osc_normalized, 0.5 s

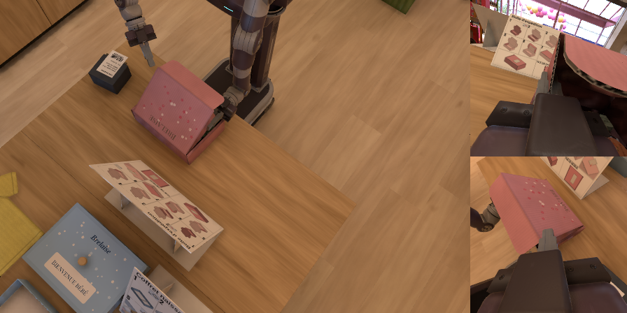R 502 3 242, 32 66 -68, 90 -43 0, 0. L 520 277 127, 99 8 14, 6 -99 12, 7. Base. Camera 958 700 1355, -31 -20 -93, -63 78 4

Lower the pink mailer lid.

[0.198, 0.351, -0.152, -0.119, 0.046, 0.193, 1.00, 0.000, 0.000, 0.000, 0.000, 0.000, 0.000, 0.91, 0.000, 0.000, 0.000]
